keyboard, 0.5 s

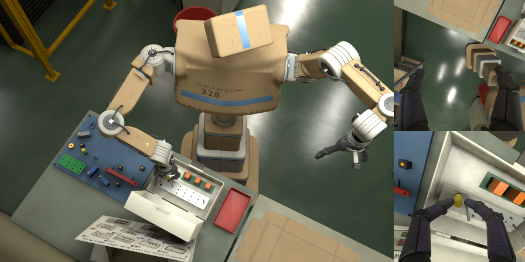R -146 1626 552, 1 100 0, 100 -1 -9, 18, tips 0 -18 145, 0 16 146. L 448 1201 471, 0 100 0, -100 0 8, 126, tips 0 75 146, 0 -74 147. Base. Camera 1718, -1 90 43, 100 1 0

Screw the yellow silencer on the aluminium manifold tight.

R> a1 r1 s2 q21 z2 thumb 0 -1 0 index 0 2 0
